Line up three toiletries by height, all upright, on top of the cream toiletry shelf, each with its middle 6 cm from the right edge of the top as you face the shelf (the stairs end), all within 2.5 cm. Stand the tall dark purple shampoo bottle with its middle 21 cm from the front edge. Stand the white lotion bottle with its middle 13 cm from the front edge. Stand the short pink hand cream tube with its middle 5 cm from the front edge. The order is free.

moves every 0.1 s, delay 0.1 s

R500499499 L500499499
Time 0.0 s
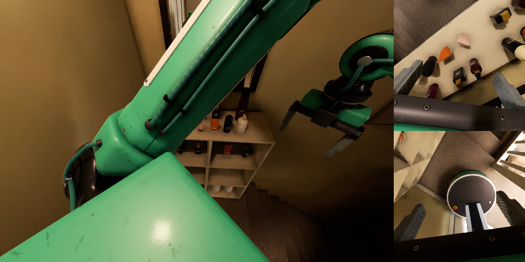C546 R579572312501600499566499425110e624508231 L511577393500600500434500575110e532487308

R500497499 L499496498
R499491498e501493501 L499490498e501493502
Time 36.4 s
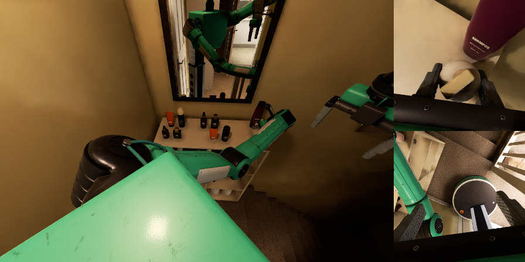C546 R596567309504600503554501416110e628507220 L600653407481581556595500532053e537613319

hold
L499499499500500500524
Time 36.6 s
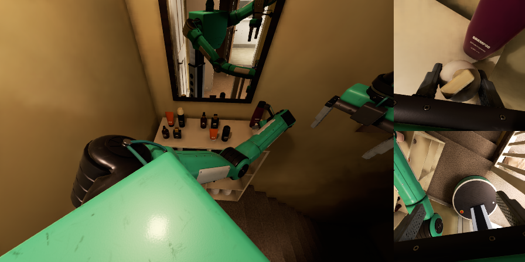C546 R596567309504600503554501416110e628507220 L600653407481581556595500532053e537613319

hold
hold
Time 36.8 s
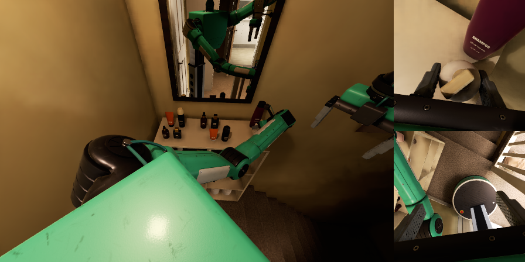C546 R596567309504600503554501416110e628507220 L600653407481581556595500532077e537613319

hold
L499498498
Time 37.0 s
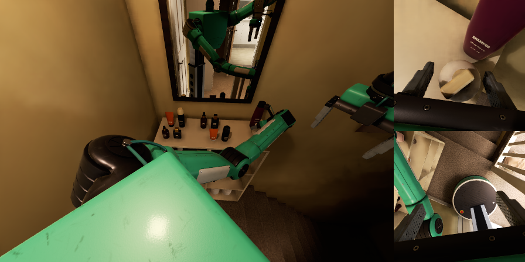C546 R596567309504600503554501416110e628507220 L600653407481581555595500532077e537613319

L499493495
L501487491
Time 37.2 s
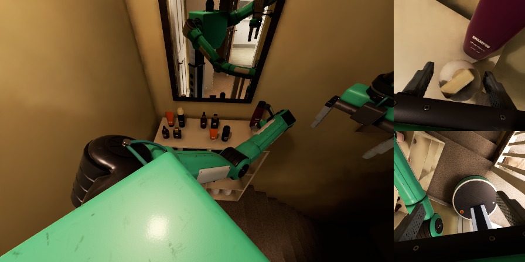C546 R596567309504600503554501416110e628507220 L600652407481581556595500532077e537613318

L503477485
L505467478
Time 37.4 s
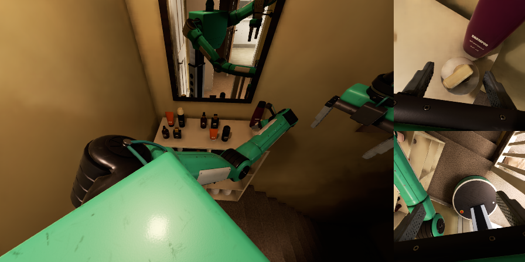C546 R596567309504600503554501416110e628507220 L601647404481581556595500532077e538613316

L505461472e508497488
L504459470e508497488
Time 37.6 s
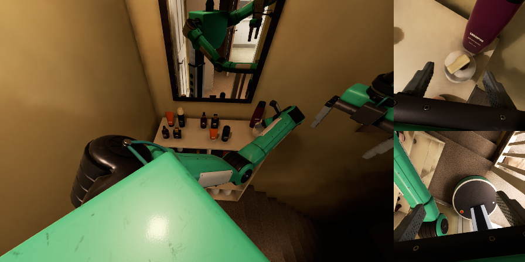C546 R596567309504600503554501416110e628507220 L602639398482581556595500531077e540614312

L503461471e509495488
L502465474e510493490
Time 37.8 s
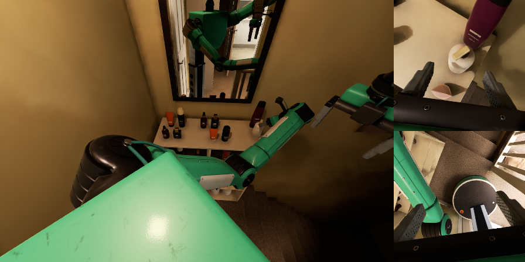C546 R596567309504600503554501416110e628507220 L603630392482581556595500531077e541613309

L501475481
L500485489
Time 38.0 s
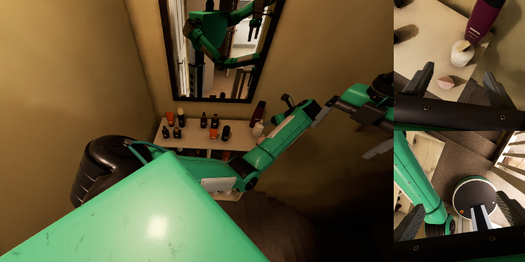C546 R596567309504600503554501416110e628507220 L604624387482581556595500531077e543613307

L500493495
L499497498
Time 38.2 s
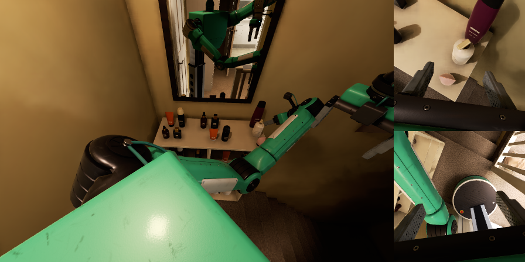C546 R597567309504600503554501416110e628507220 L604622386481581556595500531077e543612306

hold
hold
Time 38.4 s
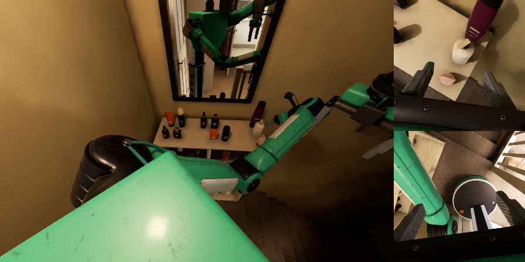C546 R597567309504600503554501416110e628507220 L604622386481581556595500532077e543612306

hold
hold
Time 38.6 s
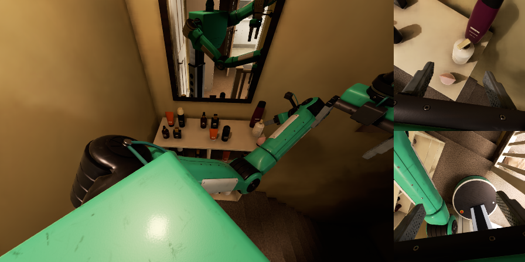C546 R596567309504600503554501416110e628507220 L604622386481581556595500532077e543612306

hold
hold
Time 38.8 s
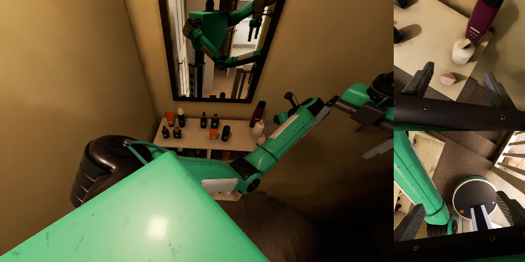C546 R596567309504600503554501416110e628507220 L604622386481581556595500532077e543612306

hold
hold
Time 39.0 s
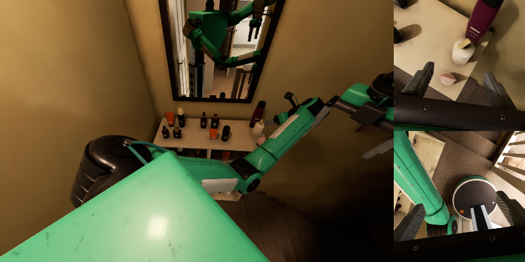C546 R596567309504600503554501416110e628507220 L604622386481581556595500532077e543612306

hold
hold
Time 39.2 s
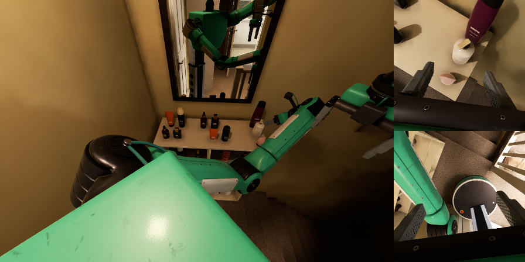C546 R597567309504600503554501416110e628507220 L604622386481581556595500532077e543612306

hold
hold
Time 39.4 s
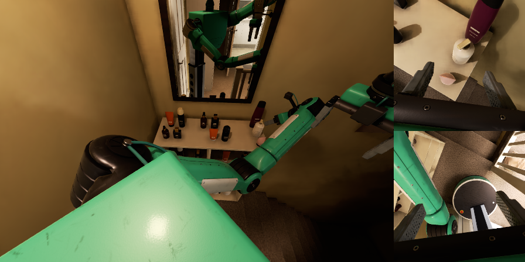C546 R597567309504600503554501416110e628507220 L604622386481581556595500532077e543612306

hold
hold
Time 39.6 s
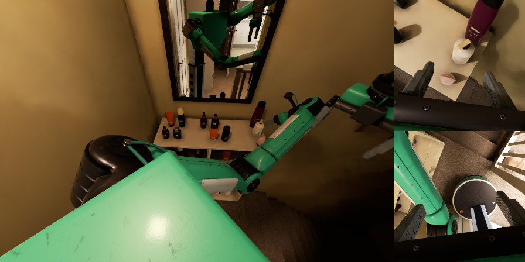C546 R596567309504600503554501416110e628507220 L604622386481581556595500532077e543612306

hold
hold
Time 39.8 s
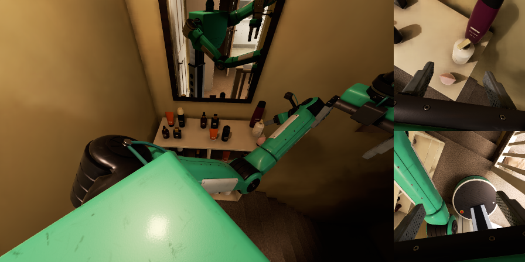C546 R596567309504600503554501416110e628507220 L604622386481581556595500532077e543612306

done
